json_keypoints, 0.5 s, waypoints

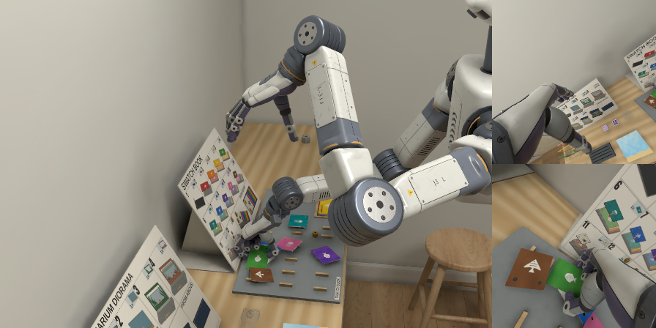R 599 -110 17, -12 0 -99, 99 -1 -12, 33, tips 15 13 111, 16 79 112, 6 43 68, -10 40 61, -21 40 55. L 519 247 548, 0 0 -100, -100 0 0, 96, tips 15 12 123, 21 -106 124, 4 -106 125, -13 -107 122, -28 -104 102. Base. Camera 329 1364 1015, 18 -89 -42, -98 -19 -2
{"right": {"points": [612.8, -110.1, 136.5, 572.4, -109.8, 20.4, 624.8, -110.0, 14.2], "thumb": [15.0, 13.4, 110.7], "index": [15.7, 79.0, 111.6], "middle": [6.0, 43.4, 68.0], "ring": [-9.8, 39.8, 60.7], "little": [-21.2, 39.6, 54.8]}, "left": {"points": [518.6, 247.5, 668.4, 460.7, 247.4, 548.4, 576.7, 247.5, 548.5], "thumb": [15.0, 12.0, 123.1], "index": [21.1, -105.6, 124.2], "middle": [4.0, -106.2, 125.3], "ring": [-12.6, -106.9, 121.5], "little": [-28.2, -104.4, 102.2]}, "base": [0.0, 0.0, 0.000]}

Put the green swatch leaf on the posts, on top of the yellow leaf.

{"right": {"points": [612.5, -109.9, 150.3, 579.8, -110.6, 33.3, 617.5, -111.0, 28.9], "thumb": [15.4, 20.3, 109.7], "index": [16.4, 73.1, 110.9], "middle": [6.0, 43.4, 64.5], "ring": [-9.8, 41.2, 56.6], "little": [-21.2, 40.7, 52.5]}, "left": {"points": [518.6, 247.5, 668.5, 460.7, 247.4, 548.4, 576.7, 247.5, 548.5]}, "base": [0.0, -0.1, 0.000]}
